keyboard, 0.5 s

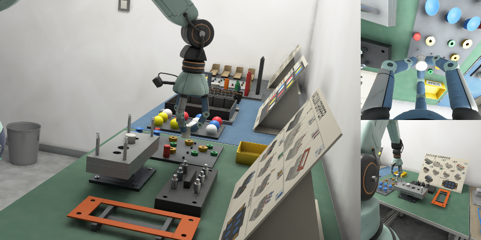R 49 304 1154, 0 100 0, 45 0 89, 20, tips 0 -18 146, 17 9 146, -15 9 146. Base. Camera 401, 3 24 97, 99 -10 0

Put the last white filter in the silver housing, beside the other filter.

> a59 r65 s76 x15
